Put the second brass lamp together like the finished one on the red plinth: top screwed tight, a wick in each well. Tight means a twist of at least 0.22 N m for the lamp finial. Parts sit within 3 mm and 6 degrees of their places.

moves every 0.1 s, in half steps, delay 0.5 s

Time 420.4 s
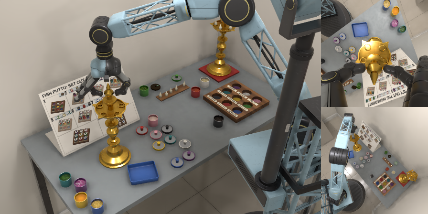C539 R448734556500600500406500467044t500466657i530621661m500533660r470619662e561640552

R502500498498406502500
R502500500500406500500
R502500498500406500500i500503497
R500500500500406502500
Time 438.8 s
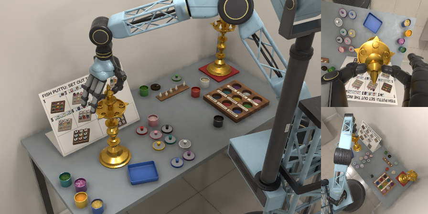C539 R448735557500600500414500450033t500470658i530599674m500526660r470596675e560641554

R500500500500406502500t500496500m500503500
R500500500500406500500t500494500m500504499
R500500500498406500500m500503500
R500498498498406500500t500498500i500508495m500502500r500509495
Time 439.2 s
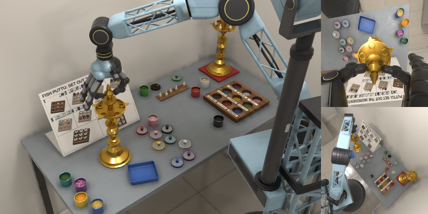C539 R448735557500600500423500436036t500469658i530599675m500528660r470599675e561640553

R502500500500406502500i500517489r500515491
R502500500500406502500t500501500i500518488m500501500r500520487
R502498498500416502500i500514490r500516488e502518534
R500500500498436500500t500501500i500511492r500510492
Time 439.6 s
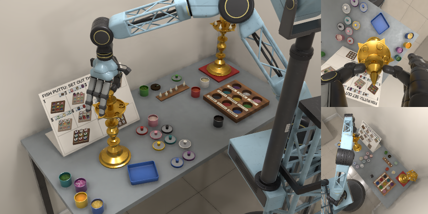C539 R448735556500600500471500404044t500464658i530599675m500531660r470598675e561643559

R500502500500462500500i500507494r500505496
R500500500500484500500i500505496r500503497
Ri500502498r500505496
Ri500503497
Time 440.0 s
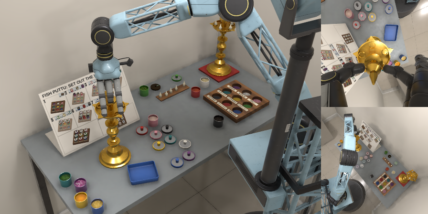C539 R448735556500600500541500409045t500464658i530618663m500532660r470619662e561646566

Rr500503497
Rt500505500i500501499m500497500
R500498500t500509500m500493500
Rt500512500m500490500
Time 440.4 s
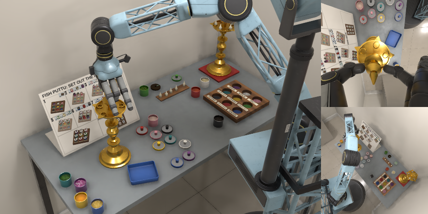C539 R448735556500600500551500414045t500465658i530624658m500532660r470623659e561647568

R500498500t500501499m500499499
R500498498500512500500t500503497i500495504m500495496r500496504
R500500498500534500500t500507495i500493506m500486492r500493506
R500500498500552500500t500512494i500493506m500482491r500493506
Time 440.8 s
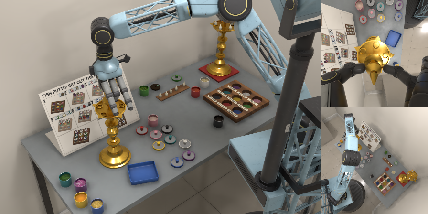C539 R448735556500600500551500414039t500468658i530625657m500530660r470624657e561647568

R502498500500560500500t500511495i500492506m500484493r500492506
R502496500500560500500t500513495i500492506m500482493r500492506
R502496498502558498500t500514495i500492506r500492506
R502498500500558498500i500492505r500492505
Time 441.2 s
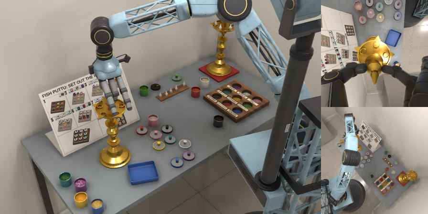C539 R448735556500600500542500409033t500470658i530621660m500526658r470622660e561647567

R502498500500560500500t500514494i500492505r500492505
R502498500500560500500i500492505r500492505
R500498498500560500500i500492505r500492505
R500498498500560498500
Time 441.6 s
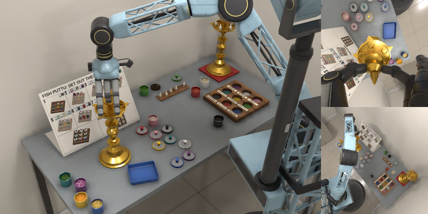C539 R448735557500600500496500400032t500471658i530611668m500525658r470611668e561645563

R500498500500560498500
R500500500500560498500
R500498500500550498500
R500498498500528498500
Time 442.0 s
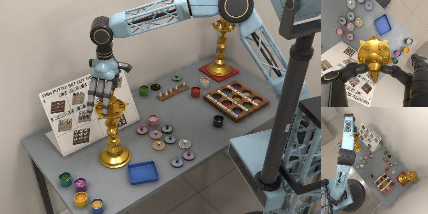C539 R448735557500600499460499408031t500471658i530603673m500525659r470603673e561643559

R500500498500510500500
hold
hold
Rt500508497m500488496
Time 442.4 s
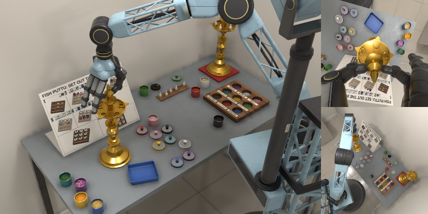C539 R448735557500600499425499434031t500471658i530599675m500525659r470599675e560642556

Rt500501500m500498500
Rt500499500m500500501
Rm500501500
Rt500500499
Rt500500499m500501499
Rt500496500m500504500
Rt500495500i500511493m500506500r500511493
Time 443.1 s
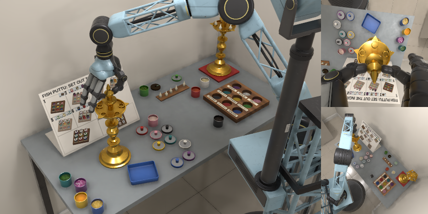C539 R448735557500600499424499435034t500469659i530599675m500526660r470599675e560641555

Ri500518488r500515491
Rt500498500i500519487m500503501r500516490
Ri500517487m500499501r500517487
R502498500502500500500t500503500m500494501
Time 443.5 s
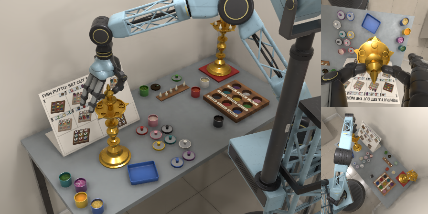C539 R448735557500600499424499435039t500467658i530599675m500529659r470600675e560642555

R502496498t500507500m500491500
R502496498502500500500t500510500m500490500
R500498500502502500500t500511500m500495500
R500500500500522500500t500501499m500496498
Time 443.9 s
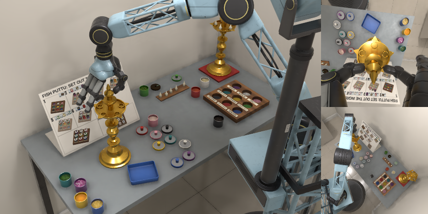C539 R448735557500600499424499435045t500464658i530621660m500532660r470620661e560642555

R500502500500546500500t500505496i500494505m500488493r500497503
R500502500500558500500t500510494i500493506m500480489r500493506
R500500502502560498500t500512494i500493506m500479489r500491508
R502498500500560498500t500513494i500492506m500479490r500492506
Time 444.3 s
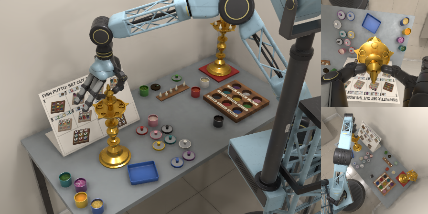C539 R448734557500600500423500436033t500470659i530624657m500526661r470625657e561641554

R502498500500560500500t500513495i500492506r500492506
R502498500500560500500i500492506r500493505
R502498500500560500500i500492505
R500498500500560498500i500492505
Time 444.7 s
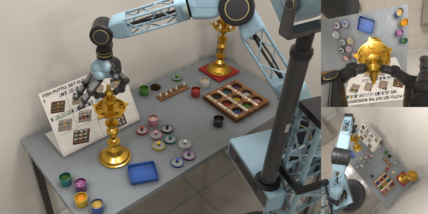C539 R448735556500600500404500471032t500470657i530618663m500524659r470618663e560640551

R500498500500560498500i500492505r500501499
R500498500500560498500i500492504
R500498500500556500500
R500498498500536500500
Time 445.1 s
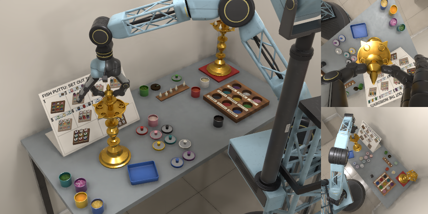C539 R448735557500600500401500513031t500470658i530608670m500525659r470606671e560639548

Rt500513494i500496502
hold
hold
R500498498500512500500
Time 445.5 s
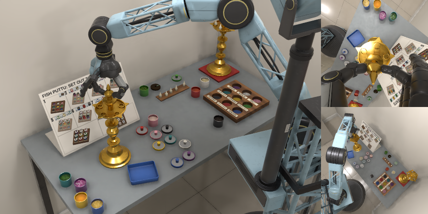C539 R448735557500600499414500551031t500470658i530599675m500525659r470603673e559639544

R500498500500536498500
R500498500500554498500
R500498498500558498500
R500498498500560498500
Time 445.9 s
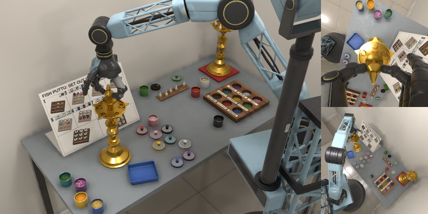C539 R448735557500600499415500553031t500470658i530595676m500525659r470603674e559639544

R500498500500560498500
R502498498500560498500
R504498501500552498500
R506498501500530500500
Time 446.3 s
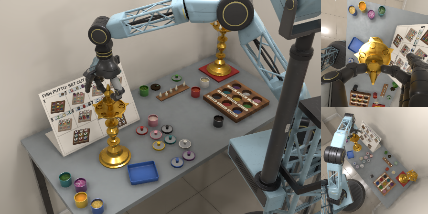C539 R448735557500600499435501576031t500471658i530595676m500525659r470603674e559638541

hold
hold
R502498500
hold
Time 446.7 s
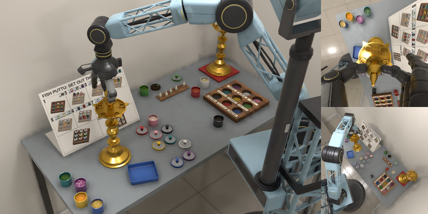C539 R448735557501600499470502595030t500472657i530595676m500525659r470603674e558638538

hold
hold
hold
hold
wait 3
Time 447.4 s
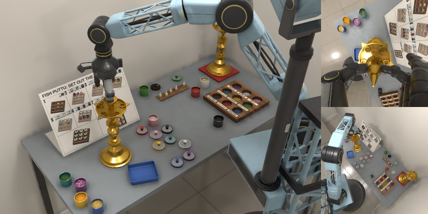C539 R448735557500600498474502597030t500472657i530595676m500525660r470603674e558638538

Rt500506497m500488495r500503498
R504500499t500501500m500498500r500501500
Rt500499500m500500501
R504500499m500500499
Rt500499500m500499500r500501500
Rt500498500m500500499
Rt500494500i500504498m500504499r500502499
Rt500493500i500516491m500506499r500509494
Rt500496501i500519489m500506500r500512492
Ri500518488m500503501r500516488
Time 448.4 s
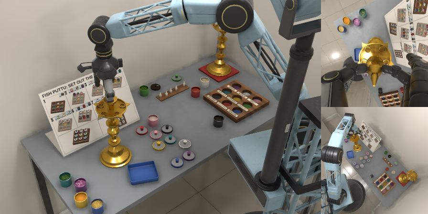C539 R448734557500600499475501597034t500471657i530595676m500528660r470604673e558638538

R502500502i500515489m500500501
R508500503502500500500i500511492m500499500r500509492
R513500506t500504500i500507494m500498500r500506494
R512500504502500500500t500508500m500495500
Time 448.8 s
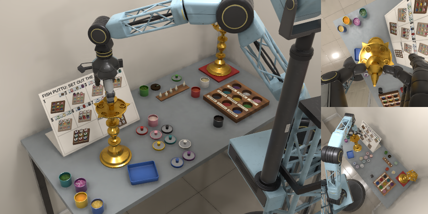C539 R448735557500600499474501597045t500465657i530611668m500533660r470612668e558638538

Rt500510500m500492500
Rt500504500m500490500
Rt500499499m500499499r500505496
Rt500503497i500502498m500492495r500502498
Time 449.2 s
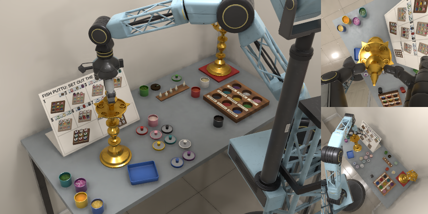C539 R449735557500600499474501597044t500466658i530623658m500533660r470620661e559637538

Rt500509495i500499501m500484491r500498501
Rt500512494i500495504m500481490r500494505
Rt500511495i500494505r500494505
Rt500513495i500493505m500480491r500496503
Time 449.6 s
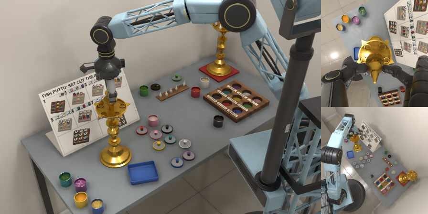C539 R450735557500600500474500597034t500471658i530620661m500528661r470620661e560637538

R500496500500504500500i500494504r500496503
R500496500500522500500r500496502
R500498500502544500500
R500498500502556500500i500502498r500498501
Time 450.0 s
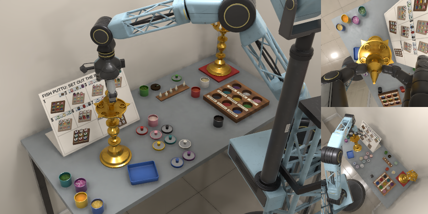C539 R450735558500600500474500597032t500472657i530614666m500526659r470613667e559637538

R500498500500560500500r500494504
R498498502500560500500r500492504
R500500502500562498500i500505497r500495503
R501500504500562498500
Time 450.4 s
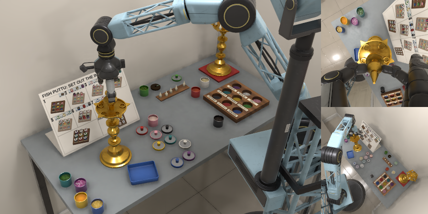C539 R450735557500600500494500600031t500472657i530604672m500526659r470608670e559637537

R501500504500562498500m500484493r500497501
R499500506500554500500r500498501
R499500506500532500500
R499500506500512500500m500488495r500497501
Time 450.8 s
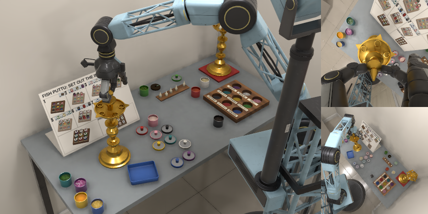C539 R450735556500600500535500594027t500472658i530604673m500522657r470601674e559636533

hold
hold
R500500502500500500500r500498501
hold
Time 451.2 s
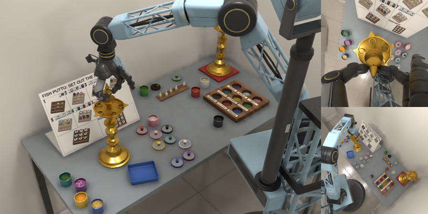C539 R450735556500600500561500580022t500474657i530608671m500519656r470600674e559636530

hold
hold
hold
R499500510t500506497m500493497
R500500512t500501500m500499500
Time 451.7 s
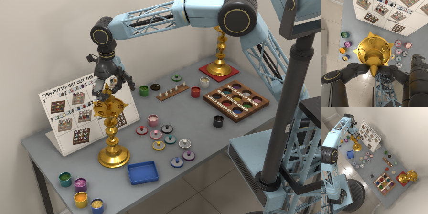C539 R450735556500600500560500580022t500474657i530608671m500519657r470595676e559636530

Rt500499500m500501500
hold
R499502508t500500499m500501500
Rt500500499m500501500
Rt500497500m500505500
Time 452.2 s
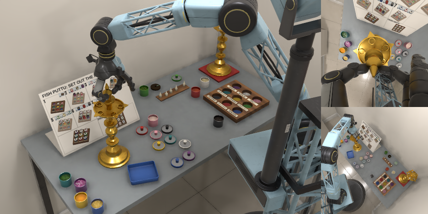C539 R450735556500600500560500580023t500473657i530608671m500519657r470595676e559636530

Rt500493501i500508494m500512502r500515492
Rt500494501i500507495r500517491
Rt500496500i500513490m500507502r500517490
R499500504500496500500t500498500r500514490
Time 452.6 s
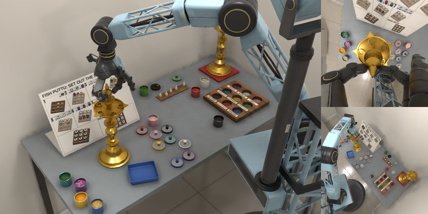C539 R450735556500600500560500580028t500470657i530608671m500520657r470595676e559636530

R500500502500464500500i500506495m500501501r500511491
R500500502500430500500i500505495m500501501r500510492
R500500502498410500500t500502500i500505496
R498500500498408500500t500503500r500504497
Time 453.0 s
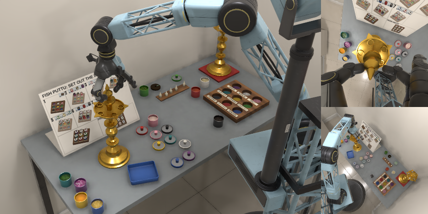C539 R450735557500600500561500579046t500463658i530614666m500531659r470611668e559636530

R498500500500408502500
R498500500500408502500t500502500
R500498500500408502500
R498500500498408500500
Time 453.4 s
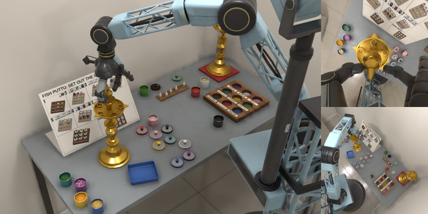C539 R450735558500600500524500597047t500462658i530622659m500532660r470624658e559636534

R498500500498408500500
R498500500500408502500
R498500500500408502500
R498498500500408502500
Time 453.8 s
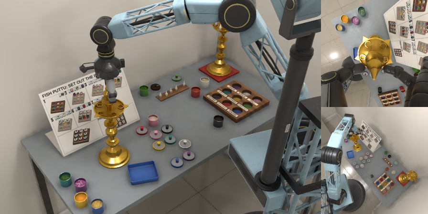C539 R449735557500600500459500591045t500465658i530625657m500532660r470624658e560637539

R498500500498408500500
R498500500498408500500
R498500500500420502500
R498500500500440502500
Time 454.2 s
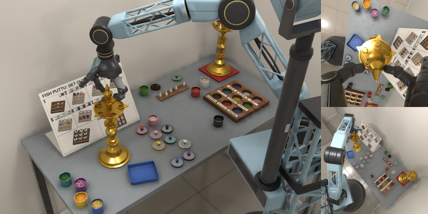C539 R449735557500600500408500539045t500465658i530625657m500533660r470623658e560638544

R498498498500466500500
R498498500500486500500
hold
hold
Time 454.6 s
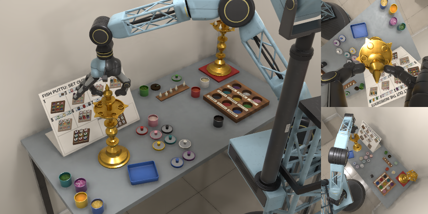C539 R448735557500600500401500485045t500465658i530625657m500533660r470623658e560639549

hold
R500500500
R496500497t500502500
Rt500506500m500496500
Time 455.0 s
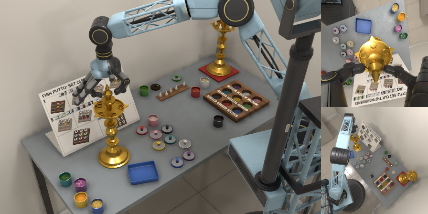C539 R448735557500600500405500469045t500465658i530625657m500533660r470623658e560640551

Rt500509500m500493500
R500498500t500511500m500490500
Rt500499500m500495500
Rt500500498i500499501m500496498r500501499
Rt500505496i500495504m500488494r500498502
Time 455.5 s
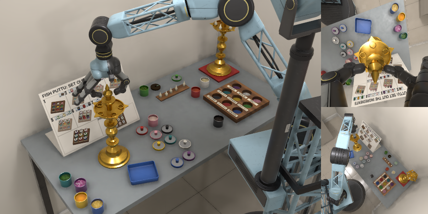C539 R447735557500600500405500470040t500468658i530625657m500531660r470623658e560640551

Rt500512494i500493506m500481490r500494505
Rt500513494i500493506m500480490r500491507
Rt500514494i500492506m500479490r500491507
Ri500492506r500494505
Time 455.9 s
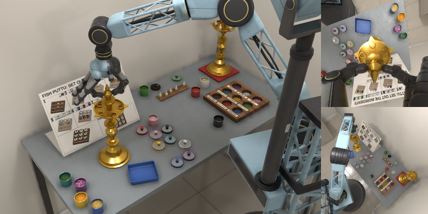C539 R447735557500600500405500470035t500469659i530625657m500527661r470623658e560640550

R502498500500514500500i500492506r500497502
R502498500500538498500i500492505
R500498500500556498500i500492505r500498501
R500498498500562500500r500497502
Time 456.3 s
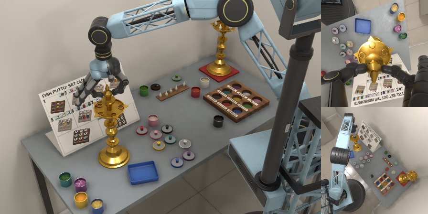C539 R447735557500600500405500470032t500471657i530617664m500525659r470612668e559640551

R500498498500562500500i500494503r500497502
R500500500500564500500r500497502
R500500498500564498500i500495502r500499501
R501500496500564498500i500495502
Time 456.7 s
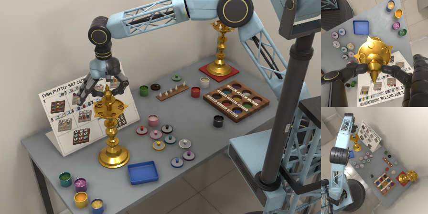C539 R447735557500600500400500496031t500471658i530605671m500525659r470608670e559640549

R498502498500562498500
R496502499500562498500i500496502r500502499
R498502502500562498500
R498502502500562500500
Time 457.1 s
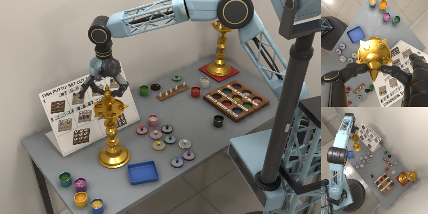C539 R448734557500600500408500538030t500471658i530599674m500523659r470606672e559639545

R500502500500562500500m500486493
R498502500498562498500
R496502499498562498500
R496500499498560498500t500513495m500487495
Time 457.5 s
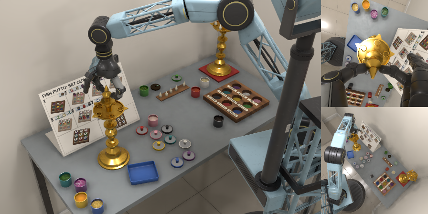C539 R448734557500600500428500570026t500471657i530595676m500520657r470607671e558638542

R498500500500560498500t500512497m500489497
R500502502500562498500t500509498m500493499
R498502502498562498500t500505500i500499500m500500502
R498502502498560498500t500500501m500505504
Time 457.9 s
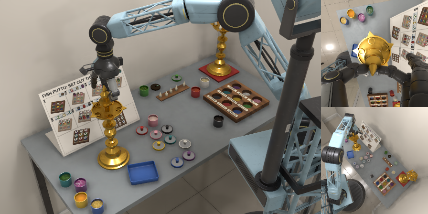C539 R448734557500600499465501594016t500476655i530595676m500514654r470606671e558638539

R496504503498540498500t500501502m500503504
R496504503500518498500t500498503i500518491m500508505r500511492
Rt500494504i500531480m500509504r500519485
R500502500500500500500t500492504
